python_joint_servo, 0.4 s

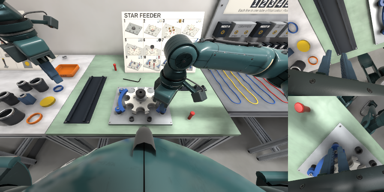R joints 90 32 -81 124 95 -96 -144, 332 -75 54, 0 2 -100, -83 56 1, 9. L joints 115 66 -90 115 110 -106 17, 373 291 161, -1 -1 -100, -57 -82 1, 22. Torso joints 245. Base. Head 0 49. Camera 107 0 371, 66 0 -75, 0 -100 0
right.servo_j([1.571, 0.562, -1.421, 2.166, 1.650, -1.674, -2.507])
right.gripper.move(0.009)
left.servo_j([1.999, 1.153, -1.569, 2.004, 1.913, -1.850, 0.296])
left.gripper.move(0.022)
torso.move(0.245)
base.move(0.000, 0.000, 0.000)
head.move(0.001, 0.850)

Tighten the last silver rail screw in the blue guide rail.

right.servo_j([1.570, 0.565, -1.420, 2.164, 1.650, -1.675, -2.423])
right.gripper.move(0.000)
head.move(-0.001, 0.848)
